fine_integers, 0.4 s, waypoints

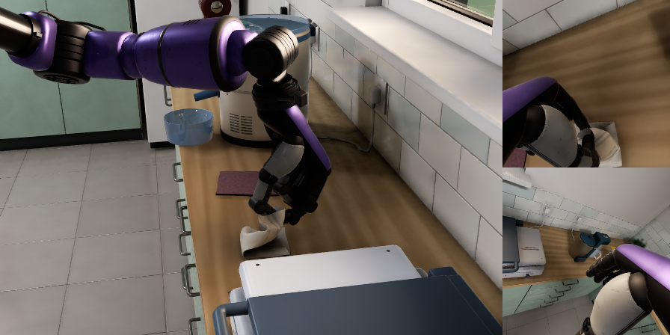R 657 93 1326, 0 0 -100, 100 0 0, 168, tips 26 -19 216, 37 182 218, 7 183 219, -22 184 213, -49 181 180. L 453 878 925, -18 -46 -87, -32 -80 50, 0, tips 29 -66 196, 32 -91 199, 12 -79 109, -18 -75 98, -39 -74 89. Camera 1119 -78 1556, -55 73 -40, 81 59 -3
65663,9347,132628,22211,22207,1,16800,2617,-1851,21619,3687,18235,21831,694,18311,21929,-2193,18381,21281,-4909,18074,18003,45297,87820,92527,25779,-4947,-1321,0,2943,-6642,19638,3235,-9076,19887,1155,-7882,10948,-1779,-7488,9810,-3858,-7362,8909

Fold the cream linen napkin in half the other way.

65649,9341,132630,22210,22206,9,16800,2613,-1849,21619,3689,18233,21832,691,18310,21930,-2195,18379,21282,-4910,18071,18004,44640,87416,93140,26034,-6178,-1471,0,3176,-8639,18777,3599,-7103,18752,1153,-7856,10947,-1805,-7504,9766,-3762,-7288,8927
